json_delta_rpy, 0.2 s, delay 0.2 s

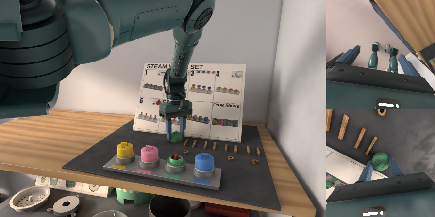R 434 -552 848, 0 0 -100, -22 98 0, 45. L 398 124 1057, 0 0 -100, 0 -100 0, 110. Base. Camera -245 -308 1141, 93 -27 -26, -28 -96 -1

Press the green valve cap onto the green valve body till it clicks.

{"right": {"position": {"x": -6.6, "y": 2.1, "z": 16.0}, "rotation": {"roll": 0.0, "pitch": -0.1, "yaw": 7.1}, "grip": 0.30}}
